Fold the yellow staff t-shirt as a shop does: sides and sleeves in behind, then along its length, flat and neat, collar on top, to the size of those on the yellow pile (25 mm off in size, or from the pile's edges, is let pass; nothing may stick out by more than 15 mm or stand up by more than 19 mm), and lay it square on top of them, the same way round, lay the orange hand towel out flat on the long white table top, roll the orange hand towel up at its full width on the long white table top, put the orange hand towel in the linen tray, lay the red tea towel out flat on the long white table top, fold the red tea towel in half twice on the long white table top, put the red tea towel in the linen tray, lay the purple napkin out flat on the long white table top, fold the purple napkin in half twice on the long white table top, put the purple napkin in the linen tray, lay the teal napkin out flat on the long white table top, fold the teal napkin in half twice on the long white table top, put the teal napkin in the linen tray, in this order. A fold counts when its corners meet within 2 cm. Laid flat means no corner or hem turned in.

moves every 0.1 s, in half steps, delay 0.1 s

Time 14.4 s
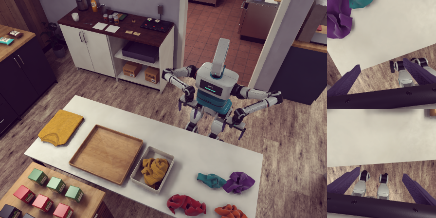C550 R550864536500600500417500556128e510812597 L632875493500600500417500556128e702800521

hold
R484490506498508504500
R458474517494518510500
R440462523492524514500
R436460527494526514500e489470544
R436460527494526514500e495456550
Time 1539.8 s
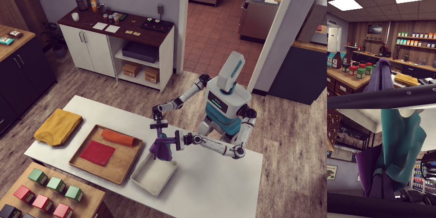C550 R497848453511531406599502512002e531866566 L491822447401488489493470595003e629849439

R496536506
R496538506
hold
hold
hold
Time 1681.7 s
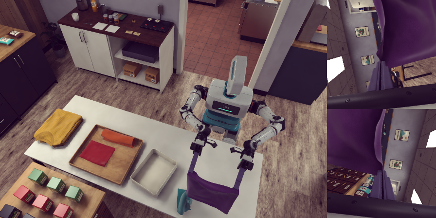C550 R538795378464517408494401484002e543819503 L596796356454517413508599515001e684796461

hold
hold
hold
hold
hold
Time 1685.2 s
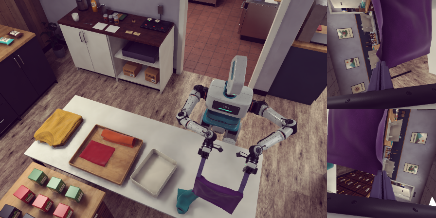C550 R555834388466537413487407466002e538837503 L615835365456537418517593532001e707804460

R526548510508500498500e506512498 L526550510508500496500e518506504
R524550510508502498500 L526550510508500496500
R526550510508500496500 L528550510508500496500
R524546508508500496500 L526548510506500496500
R512528504 L516528506504500498500
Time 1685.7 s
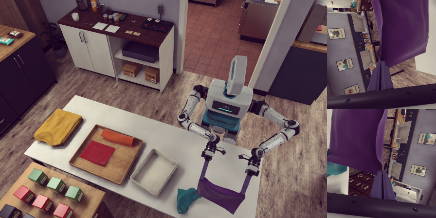C550 R562848390467544416484410459002e540842502 L622849368458544421520590539001e713808460

R504510502
hold
hold
L500500500
hold
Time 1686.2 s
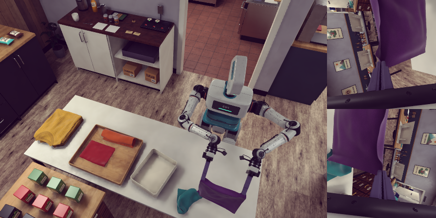C550 R563851391467545417483411458002e541842502 L624851368458545421521589540001e714808460

hold
hold
hold
hold
B497500500
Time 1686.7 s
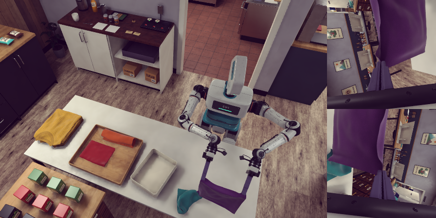C550 R563850391467545417483411458002e541842502 L624851368458545421521589540001e714808460

B486500500
B471500500
B458500500
B453500500
B456500500
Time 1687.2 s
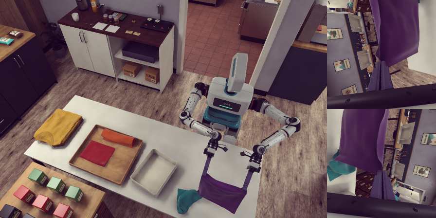C550 R568850404467545417483411458002e547842517 L629851381458545421521589540001e720808476

B468500500
B485500500
hold
hold
hold
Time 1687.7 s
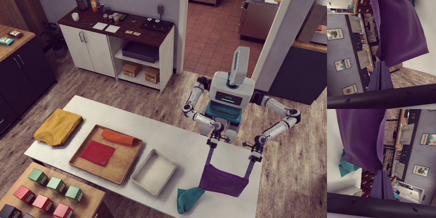C550 R573851414467545417483411458002e550842525 L633851392458545421521589540001e723808484

hold
hold
hold
hold
hold
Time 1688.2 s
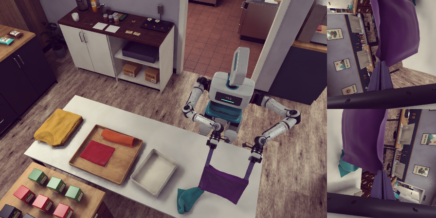C550 R572850414467545417483411458002e550842525 L633851392458545421521589540001e723808484

hold
hold
hold
hold
hold
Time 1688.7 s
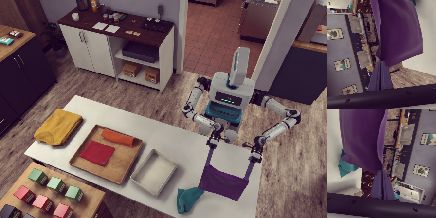C550 R573850414467545417483411458002e550842525 L633851392458545421521589540001e723808484

hold
hold
hold
hold
hold
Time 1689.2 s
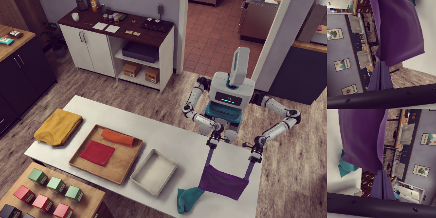C550 R573850414467545417483411458002e550842525 L633851392458545421521589540001e723808484

hold
hold
hold
R500504502 L502504502
R504520510 L508520510
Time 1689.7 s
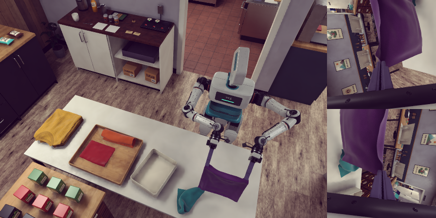C550 R573850414467545417483411458002e550843525 L633851392458545421521589540001e723808484

R510538520502500500500 L514536518502500498500
R512546526 L516544522
R512548528504500498500 L516546524504500498500
R515550534506500496500 L519550532506500500500
R517550542508500494500 L519552542508500500500
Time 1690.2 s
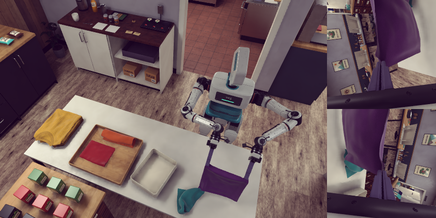C550 R576861420468547418483412457002e547850528 L637861397459547422522588541001e729814484

R517550546508500492500 L519550548510500500500
R517550548508500492500 L519550548512500500500e522510510
R517548548508500494500 L519550548510500500500e524510512
R519546548506500494500 L519546548508500500500
R521546550506500494500 L519546550508500500500
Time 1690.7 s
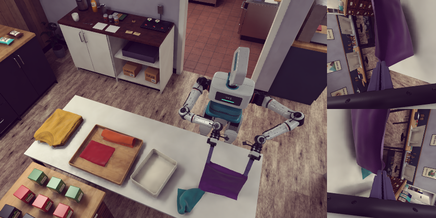C550 R580875433471554421477416451002e543858532 L642875410458553426522585549002e736818487

R519546550506500494500 L519546550508500500500e530534511
R519546550506500494500 L519546550508500500500e530536513
R519548550506500494500 L521546550508502500500
R521548552506500496500e492522516 L521546550508502500500
R521544552506500494500 L519544550508500500500
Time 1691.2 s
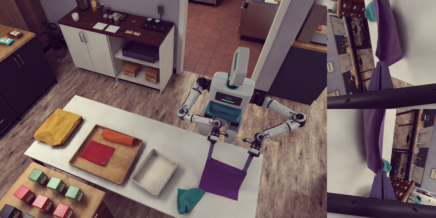C550 R586888447475559423473420447002e541866537 L648887424458558430522581554002e744826491

R519544552506500492500 L519546552508500500500
R519546552506500492500 L519548552510502502500
R521544552504498490500 L521546552510502504500
R521544552504498490500 L521546554510500506500e530532527
R519546552504500490500 L519546554508500504500e528532528
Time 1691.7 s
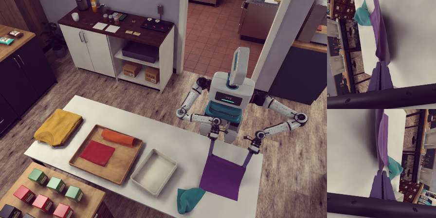C550 R592900462481564425467424444002e539874544 L653900438456563436521577561002e752833497

R521546552504500490500 L521546552508502504500e524524528
R521546552504500490500 L521546552510502504500
R519544552504498490500 L521544552510502504500
R517540546504498492500 L517538548508502504500
R515534540504500492500 L515532542508500504500
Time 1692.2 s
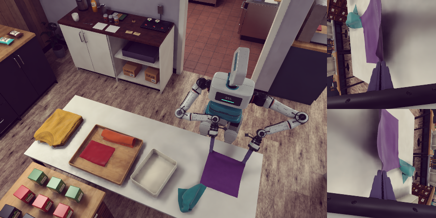C550 R597912476487567427461429441002e537882552 L659912453453566441519572566002e758838505

R515530536502500492500 L515530538508500506500
R515528536502498492500 L517530536506502504500
R515528536502498492500e492510524 L515530538506502504500
R515530536502498492500e494510524 L515528538508500504500
R515530536502498492500e496512526 L515528538508502504500
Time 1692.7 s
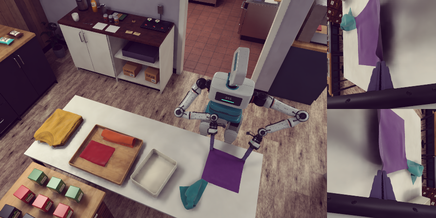C550 R602920486493569428456433440002e536886559 L663920463450567446516569571002e762840511

R513528536502500492500 L515528536506502504500
R512520528502500492500 L510522528504500504500
R508514520502498494500 L506516520504500504500
R506512516502498496500 L506514516504502504500
R506512514500500496500 L506512514504502502500
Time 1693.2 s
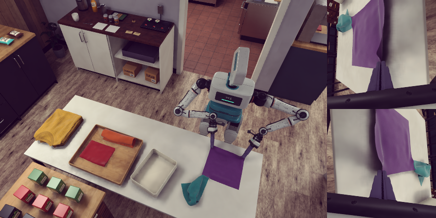C550 R605926493499571429453437438002e535889564 L666926471447568450514566574002e764840516

R504506510 L504506508
L500502502502500500500
hold
L500500500
hold
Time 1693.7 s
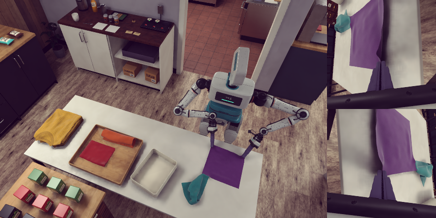C550 R605927495499571429452438438002e535890566 L667927472446569451514565575002e765840516

hold
R500500498
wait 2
R498500500
hold
R500500500
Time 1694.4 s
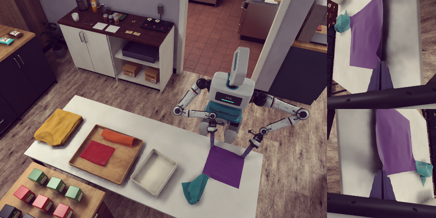C550 R605927495499571429452438438002e535890566 L667927472446569451514565575002e765840516

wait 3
R498500498500500500514 L500498498500500500514
R498498496500500500510 L498496494500500500510
R496496496 L498496494
R496496496500500500516 L500496494500500500513
R496496496 L500496494
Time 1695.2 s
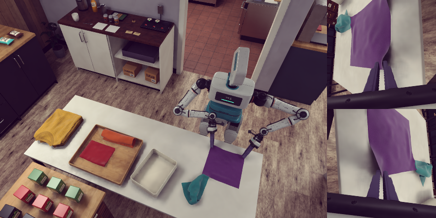C550 R604927494499571429452438438012e535889565 L667926471446569451514565575012e765840516

R496496496 L500496496
R492496502 L508498498
R486498510 L518498500
R484500516 L522500500
R484500516 L522500500
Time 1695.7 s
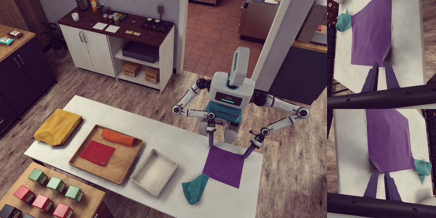C550 R602926496499571429452438439018e532888568 L670926471446568451514565575018e767840520

R484500514 L522500500
R482502514 L522500500
R484500516 L522500500e506492520
R484498514502500500503e492492512 L522498498500498500505e506486518
R484486506508498500500e482482498 L516484492504500496500e504484512
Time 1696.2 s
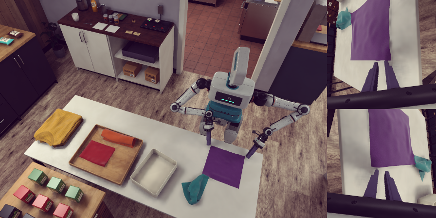C550 R597926500499571429452438438018e528886573 L676926470446568451514565575018e769837526

R484472496512496500505e482472480 L510472488510502490500e502482506
R484462492514496502500 L508462484512502486500
R484458492518496502500 L508460486512502486500
R486456492518494502503 L506458484512502486500
R484458490518494502506 L506458482514502486506
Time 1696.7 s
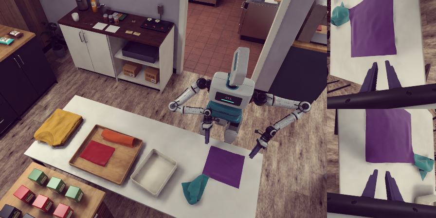C550 R593916498502580440455447428026e524877566 L678915466454579459522555581023e769834527

R486456478520496504500 L496458474514502484500
R489454460520498508503 L479456464512500480503
R491454450522498510500 L473454456510498478500
R489454450522498510503 L473452454510496478503
R489452450522498510500 L475452456510496476500
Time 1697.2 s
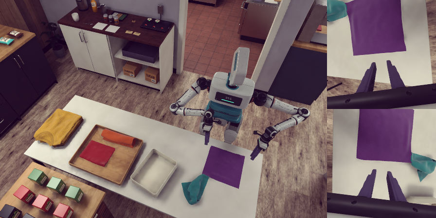C550 R589903488498590457460460417035e528866549 L674903456470590468531541586035e761839509

R489452448522498510504e527428438 L475452456510498476503
R491452448522498510500e523408442 L473452456510498478500
R491450450520498510500e525404450 L473452456508496478500
R493464466514498506500e519434468 L482466470506498484500
R496484484504500502500 L494486488502500492500e476488480
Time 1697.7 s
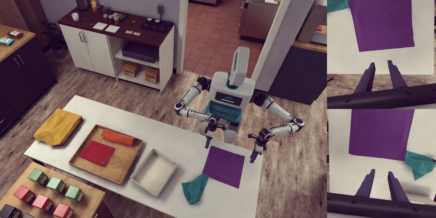C550 R587891476491597476465474410039e535845535 L667890446489597476536526590038e742839488

hold
hold
L500502500
hold
hold
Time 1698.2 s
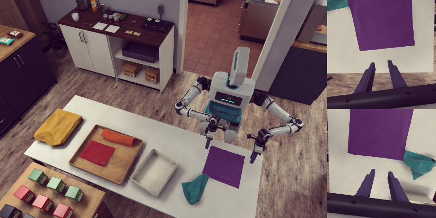C550 R587890475491596476465474410039e535844535 L667890445490597476536526589038e741838488

L500498498
hold
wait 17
B507500500
B520500501
B535500501
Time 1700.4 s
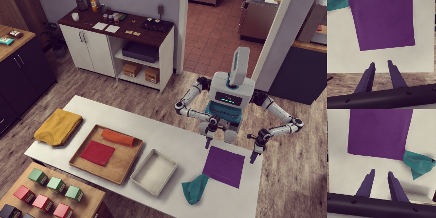C550 R586890474490596475465473410039e534844531 L666889444490596475536527589038e740838485

B546500501
B550500501
B544500501
B532500501
L500498504 B515500501
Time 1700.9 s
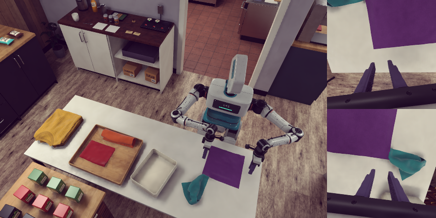C550 R577891451491597476465474410039e525844509 L658890421491597476536526590038e732838463

hold
hold
hold
hold
hold
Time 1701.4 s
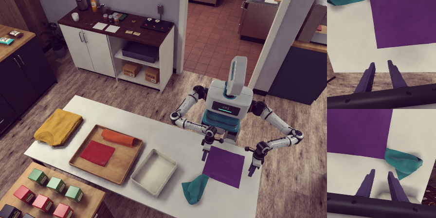C550 R577890449491596475465474410039e525844508 L657890420491597476536526590038e731838463

hold
R496526478504500498503 L505516536510500496505
R493552454506500498496 L511532570518500494503
R493562446506500498500 L513538580522500492500
R493558448506500498494 L513538580522500492504
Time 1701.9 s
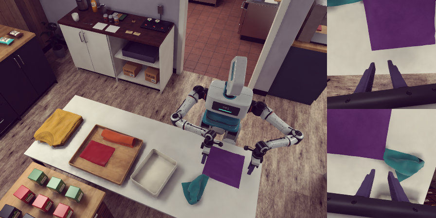C550 R576898443492597479465477409039e529847506 L659894429494598484536517591038e732839464

R493558448506500496500 L511538580522500492500
R491560446506500496489 L511536580522500492500
R491560446506500498500 L511536580522500492500
R493558452506500498500 L513536580522500494503
R495546470 L513540574520500494500e504508504
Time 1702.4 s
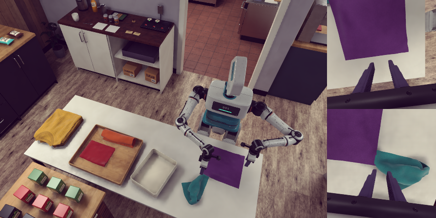C550 R574914429495599486464485408031e540852501 L662904451502600504537496593045e734843465

R498532488 L513544566518500494500
R500526498 L513544564516500494500
R502524500 L515542562514500496500
R500514500 L511526538510500498500
L504508512504500498504
